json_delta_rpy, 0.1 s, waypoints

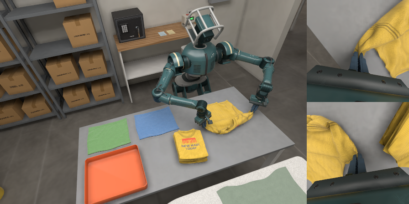R 492 -169 828, 2 18 -98, 32 -93 -16, 3. L 486 228 829, 3 -17 -98, -63 -77 12, 3. Base. Camera 1179 -643 1818, -72 14 -68, 27 96 -9

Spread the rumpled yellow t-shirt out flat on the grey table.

{"right": {"position": {"x": -19.0, "y": -0.8, "z": -2.0}, "rotation": {"roll": 0.1, "pitch": 0.7, "yaw": 0.4}, "grip": 0.00}, "left": {"position": {"x": -20.9, "y": -0.3, "z": 0.0}, "rotation": {"roll": 0.3, "pitch": 0.5, "yaw": -0.4}, "grip": 0.00}, "base": {"forward": -1.0, "left": 0.0, "turn_left": 0.0}}
